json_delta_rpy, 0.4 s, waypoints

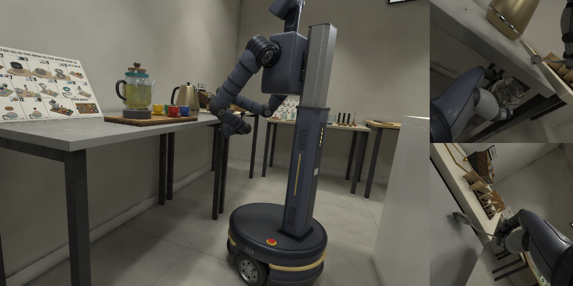R 538 -135 866, 6 -64 -76, 64 -56 52, 0, tips 13 42 124, 23 53 124, 6 55 125, -10 43 56, -22 42 51. L 491 -82 720, 67 -70 -26, -72 -69 0, 56, tips 15 -11 125, 24 -82 125, 7 -83 126, -10 -43 56, -22 -41 51. Base. Camera -559 1161 931, 67 -72 -19, -72 -69 7

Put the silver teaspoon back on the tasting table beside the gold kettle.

{"right": {"position": {"x": -0.6, "y": 8.2, "z": -2.7}, "rotation": {"roll": 5.5, "pitch": 1.4, "yaw": 11.1}, "thumb": {"thumb_x": 2.7, "thumb_y": 14.8, "thumb_z": -5.7}, "index": {"index_x": -1.7, "index_y": -7.9, "index_z": -3.4}, "middle": {"middle_x": -0.5, "middle_y": -7.1, "middle_z": -3.4}, "ring": {"ring_x": -0.1, "ring_y": 0.2, "ring_z": -0.1}, "little": {"little_x": 0.4, "little_y": 0.0, "little_z": -0.1}}, "left": {"position": {"x": -0.4, "y": -0.3, "z": 0.4}, "grip": 0.43, "thumb": {"thumb_x": 3.0, "thumb_y": -24.2, "thumb_z": -3.2}, "index": {"index_x": -1.3, "index_y": 12.0, "index_z": -1.2}, "middle": {"middle_x": -0.3, "middle_y": 13.8, "middle_z": -2.6}, "ring": {"ring_x": -0.3, "ring_y": 0.6, "ring_z": -0.2}, "little": {"little_x": 0.3, "little_y": 0.0, "little_z": -0.1}}}
